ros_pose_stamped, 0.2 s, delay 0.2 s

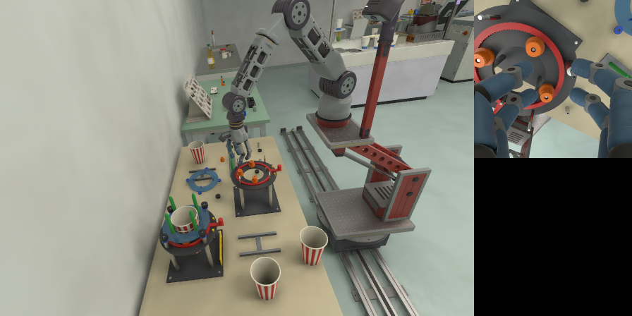R 738 221 238, 1 1 -100, 58 -81 0, 40, tips 18 -28 147, 18 28 147, -18 27 146, -18 -27 146. Base. Camera 739 1103 830, 1 -83 -56, -99 6 -11
pose: {position: {x: 0.7375, y: 0.2211, z: 0.2377}, orientation: {x: -0.952, y: -0.305, z: -0.007, w: 0.002}}
gripper: {position: 0.0399}
thumb: {thumb_x: 0.0180, thumb_y: -0.0281, thumb_z: 0.1469}
index: {index_x: 0.0184, index_y: 0.0278, index_z: 0.1465}
middle: {middle_x: -0.0184, middle_y: 0.0271, middle_z: 0.1465}
ring: {ring_x: -0.0184, ring_y: -0.0272, ring_z: 0.1465}
base: {forward: 0.0000, left: 0.0000, turn_left: 0.000}

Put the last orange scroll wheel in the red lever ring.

pose: {position: {x: 0.7760, y: 0.1249, z: 0.2252}, orientation: {x: -0.773, y: -0.634, z: -0.005, w: -0.003}}
gripper: {position: 0.0405}
thumb: {thumb_x: 0.0180, thumb_y: -0.0284, thumb_z: 0.1469}
index: {index_x: 0.0184, index_y: 0.0274, index_z: 0.1468}
middle: {middle_x: -0.0184, middle_y: 0.0277, middle_z: 0.1465}
ring: {ring_x: -0.0184, ring_y: -0.0284, ring_z: 0.1464}
